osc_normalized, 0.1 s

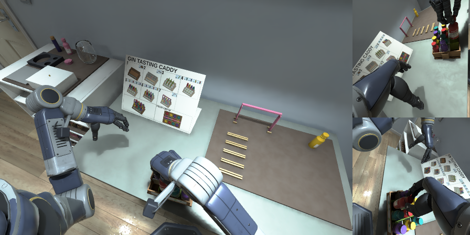R 287 73 182, 0 1 -100, 69 73 1, 15, tips 15 29 124, 24 59 125, 6 59 126, -10 42 56, -22 42 51. L 428 300 183, 0 0 -100, -50 87 0, 96, tips 15 12 123, 21 -106 124, 4 -106 125, -13 -107 122, -28 -104 102. Base. Camera 108 10 710, 63 8 -78, 12 -99 0

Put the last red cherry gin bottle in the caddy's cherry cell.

[-0.001, 0.000, -0.011, 0.000, 0.000, 0.000, 0.99, 0.000, 0.000, 0.000, 0.000, 0.000, 0.000, 0.000, 0.000, 0.000, 0.000, 0.000, 0.000, 0.000, 0.000, 0.000, 0.000, 0.000, 0.000, 0.000, 0.000, 0.000, -1.00, 0.000, 0.000, 0.000, 0.000, 0.000, 0.000, 0.000, 0.000, 0.000, 0.000, 0.000, 0.000, 0.000, 0.000, 0.000, 0.000, 0.000, 0.000]
